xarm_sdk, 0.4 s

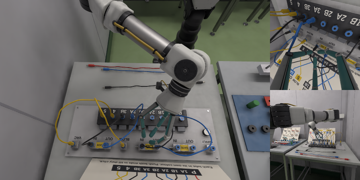R 691 -336 111, 52 -39 -77, 34 91 -23, 22, tips 0 -17 199, 15 9 199, -15 9 199. Base. Camera 762 -381 654, -43 0 -90, 3 100 -1
arm.set_servo_cartesian([690.6, -335.6, 111.1, -163.0, 36.8, 170.2])
arm.set_gripper_position(105)
arm.move_thumb(0.0, -17.1, 199.4)
arm.move_index(14.6, 8.6, 199.3)
arm.move_middle(-15.3, 9.0, 199.3)
base.move(0.0, 0.0, 0.0)

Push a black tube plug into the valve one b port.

arm.set_servo_cartesian([684.8, -329.6, 120.0, -163.0, 36.8, 170.2])
arm.set_gripper_position(106)
arm.move_thumb(0.0, -17.0, 199.7)
arm.move_index(14.6, 8.3, 199.0)
arm.move_middle(-15.8, 9.2, 199.3)
